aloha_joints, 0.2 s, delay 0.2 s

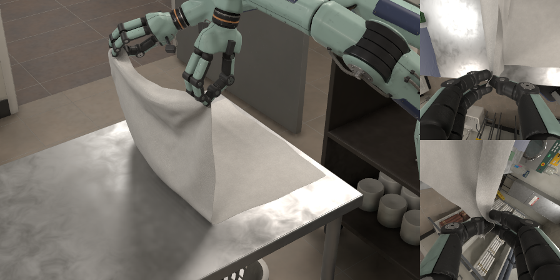R joints 3 60 14 46 -21 16 -50, 1020 -172 308, 87 25 -42, 22 57 79, 0, tips 0 -9 174, 15 6 173, -15 8 174. L joints -8 47 34 57 158 -111 -63, 726 113 354, 21 21 -95, -68 -67 -30, 0, tips 0 8 174, 15 -7 174, -15 -5 173. Torso joints 585. Camera 483 1478 1191, 14 -81 -57, -99 -17 0
[-0.146, 0.828, 0.590, 0.996, 2.763, -1.938, -1.094, 0.00, 0.000, 0.008, 0.174, 0.015, -0.007, 0.174, -0.015, -0.005, 0.173, 0.053, 1.052, 0.237, 0.798, -0.367, 0.277, -0.870, 0.00, 0.000, -0.009, 0.174, 0.015, 0.006, 0.173, -0.015, 0.008, 0.174, 0.585]

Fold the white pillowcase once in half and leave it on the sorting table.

[-0.161, 0.794, 0.590, 1.075, 2.781, -1.923, -1.041, 0.00, 0.000, -0.001, 0.170, 0.015, 0.002, 0.169, -0.015, 0.001, 0.170, 0.058, 0.996, 0.216, 0.777, -0.404, 0.517, -0.936, 0.00, 0.000, 0.000, 0.170, 0.015, -0.002, 0.169, -0.015, -0.002, 0.169, 0.584]
